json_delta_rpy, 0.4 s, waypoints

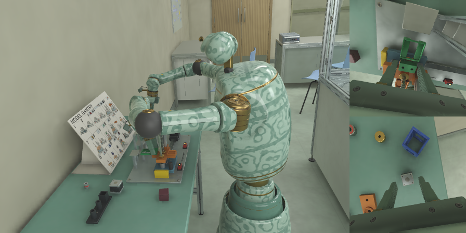R 602 -441 50, 21 -1 -98, -3 -100 0, 50. L 448 122 103, -20 0 -98, -1 -100 0, 46. Base. Camera 142 1220 704, 17 -91 -37, -99 -15 -8

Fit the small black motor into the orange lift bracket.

{"right": {"position": {"x": 6.8, "y": 0.1, "z": -31.7}, "rotation": {"roll": 0.0, "pitch": -0.2, "yaw": 0.4}}, "left": {"position": {"x": 5.3, "y": 0.1, "z": 25.5}}, "base": {"forward": -0.1, "left": -0.1, "turn_left": 0.0}}
